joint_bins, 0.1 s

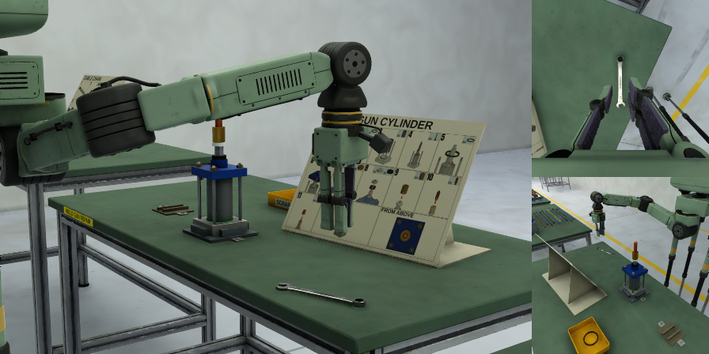R joints 93 103 -80 83 -78 101 64, 584 -437 140, 0 0 -100, -96 -30 0, 26. Torso joints 567. Base. Camera -193 -1353 408, 56 81 -17, 82 -57 0

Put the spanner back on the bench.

done
